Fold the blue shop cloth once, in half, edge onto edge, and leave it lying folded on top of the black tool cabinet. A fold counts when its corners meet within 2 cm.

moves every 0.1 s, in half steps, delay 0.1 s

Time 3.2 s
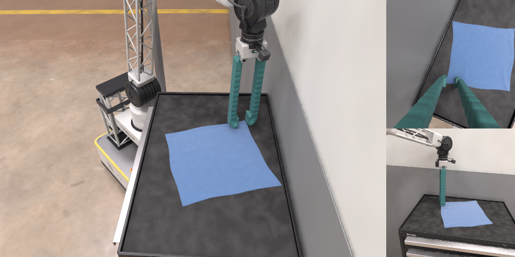C544 R540674441500600500402500479036e453549534

hold
hold
hold
hold
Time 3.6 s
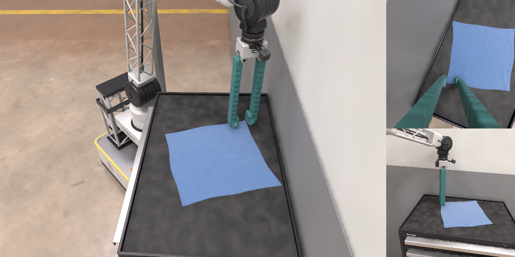C544 R540674441500600500402500479036e453549534

hold
R500502500
R500504500500500500491
R496504498
R492504498500500500482
R488504497
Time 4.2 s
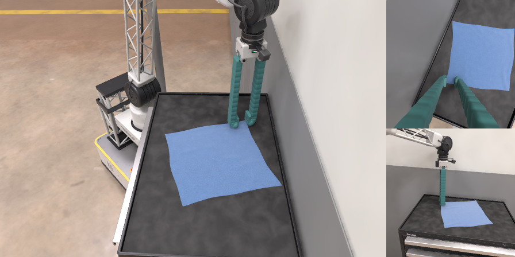C544 R540674441499600500402499479030e453549534

R490504496500500498490
R490504498500500498491
R490504498500500500492
R494504498500500500495
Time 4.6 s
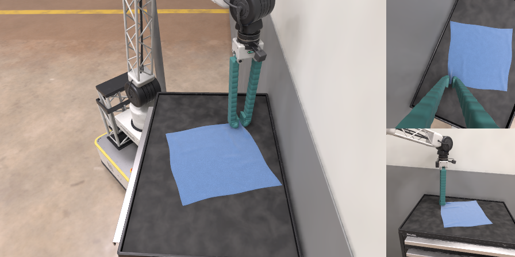C544 R537674440500600500402500479007e452549535

hold
R500504500500500500495
hold
hold
